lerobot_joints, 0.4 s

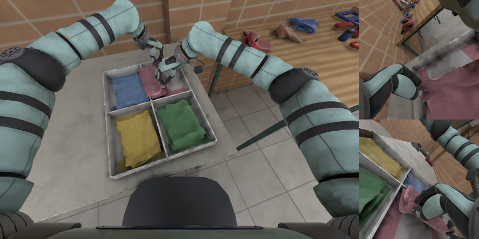R joints 88 31 -61 71 129 -70 -29, 563 63 74, -2 17 -99, -10 98 17, 1, tips 13 35 102, 19 48 104, 4 50 105. L joints 95 39 -71 54 117 -72 2, 690 107 73, -9 10 -99, -63 76 13, 0, tips 14 -36 103, 15 -49 105, 4 -48 104. Torso joints 158. Base. Head 0 49. Camera 192 2 450, 46 0 -89, 0 -100 0
{"right_j1.pos": 87.7, "right_j2.pos": 31.2, "right_j3.pos": -61.1, "right_j4.pos": 70.7, "right_j5.pos": 129.2, "right_j6.pos": -70.2, "right_j7.pos": -29.4, "right_grip.pos": 2, "right_thumb_x.pos": 13.0, "right_thumb_y.pos": 34.8, "right_thumb_z.pos": 102.3, "right_index_x.pos": 19.3, "right_index_y.pos": 47.8, "right_index_z.pos": 104.3, "right_middle_x.pos": 4.2, "right_middle_y.pos": 49.9, "right_middle_z.pos": 105.0, "left_j1.pos": 95.1, "left_j2.pos": 39.4, "left_j3.pos": -70.6, "left_j4.pos": 54.3, "left_j5.pos": 116.6, "left_j6.pos": -71.9, "left_j7.pos": 2.1, "left_grip.pos": 0, "left_thumb_x.pos": 13.6, "left_thumb_y.pos": -35.5, "left_thumb_z.pos": 103.0, "left_index_x.pos": 15.4, "left_index_y.pos": -48.6, "left_index_z.pos": 104.6, "left_middle_x.pos": 3.7, "left_middle_y.pos": -48.0, "left_middle_z.pos": 104.0, "t1.pos": 158.4, "forward.pos": 0.0, "left.pos": 0.0, "turn_left.pos": 0.0, "pan.pos": 0.0, "tilt.pos": 48.7}

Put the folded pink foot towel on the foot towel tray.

{"right_j1.pos": 84.7, "right_j2.pos": 33.2, "right_j3.pos": -59.5, "right_j4.pos": 69.7, "right_j5.pos": 130.7, "right_j6.pos": -72.0, "right_j7.pos": -33.4, "right_grip.pos": 0, "right_thumb_x.pos": 15.7, "right_thumb_y.pos": 52.1, "right_thumb_z.pos": 94.2, "right_index_x.pos": 17.2, "right_index_y.pos": 34.9, "right_index_z.pos": 98.5, "right_middle_x.pos": 3.8, "right_middle_y.pos": 43.1, "right_middle_z.pos": 101.5, "left_j1.pos": 96.7, "left_j2.pos": 30.1, "left_j3.pos": -70.5, "left_j4.pos": 41.5, "left_j5.pos": 116.8, "left_j6.pos": -74.0, "left_j7.pos": -1.1, "left_grip.pos": 0, "left_thumb_x.pos": 15.5, "left_thumb_y.pos": -54.8, "left_thumb_z.pos": 93.7, "left_index_x.pos": 16.3, "left_index_y.pos": -34.1, "left_index_z.pos": 98.5, "left_middle_x.pos": 4.0, "left_middle_y.pos": -44.1, "left_middle_z.pos": 101.9, "t1.pos": 158.4, "forward.pos": 0.0, "left.pos": 0.0, "turn_left.pos": 0.0, "pan.pos": 0.0, "tilt.pos": 48.7}
